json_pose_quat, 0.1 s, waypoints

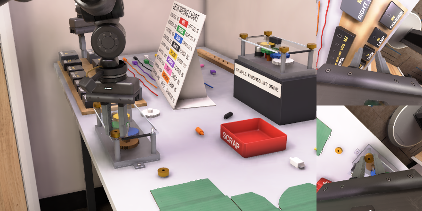R 407 -336 892, 0 0 -100, -83 56 0, 24. L 434 192 953, 0 0 -100, -94 -33 0, 35. Base. Camera 251 -1207 1272, 27 90 -35, 95 -30 -3
{"right": {"position": [0.407, -0.336, 0.892], "rotation": [0.001, -0.470, 0.883, 0.001], "gripper": 0.024}, "left": {"position": [0.434, 0.192, 0.953], "rotation": [0.001, 0.815, -0.580, 0.001], "gripper": 0.035}, "base": [0.000, 0.000, 0.000]}

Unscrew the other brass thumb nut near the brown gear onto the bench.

{"right": {"position": [0.407, -0.338, 0.892], "rotation": [-0.002, -0.592, 0.806, -0.002], "gripper": 0.020}, "left": {"position": [0.434, 0.191, 0.954]}, "base": [0.000, 0.000, -0.001]}
